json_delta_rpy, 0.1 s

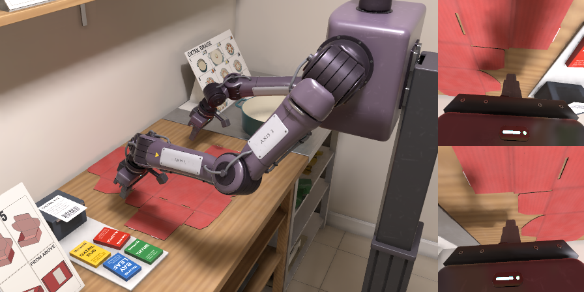R 660 -205 58, 43 0 -90, -1 100 0, 0. L 657 209 55, 42 0 -91, -1 100 0, 0. Base. Camera -135 1123 885, 40 -78 -49, -88 -47 2

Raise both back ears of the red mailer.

{"right": {"position": {"x": 1.1, "y": -0.2, "z": -1.0}}, "left": {"position": {"x": 1.4, "y": -0.3, "z": -1.0}}}
